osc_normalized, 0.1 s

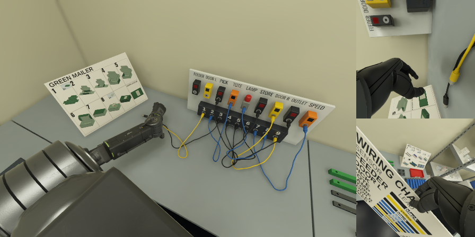R 288 -726 1403, -16 11 -98, 83 -52 -19, 0, tips 13 34 104, 18 43 105, 3 43 104, -11 41 102, -23 42 91. L 506 493 937, 20 78 -59, -97 7 -25, 14, tips 12 -21 104, 13 -57 106, 6 -37 62, -8 -34 55, -18 -33 50. Base. Head 37 49. Camera 115 45 1539, 52 40 -75, 60 -80 0

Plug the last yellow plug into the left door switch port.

[0.000, 0.000, 0.000, 0.000, 0.000, 0.000, 1.00, 0.000, 0.000, 0.000, 0.000, 0.000, 0.000, 0.000, 0.000, 0.000, 0.000, 0.000, 0.000, 0.000, 0.000, 0.000, -0.008, -0.047, -0.035, -0.021, 0.064, -0.002, 0.66, 0.000, 0.000, 0.000, 0.000, 0.000, 0.000, 0.000, 0.000, 0.000, 0.000, 0.000, 0.000, 0.000, 0.000, 0.000, 0.000, 0.000, 0.000, 0.000, 0.000]
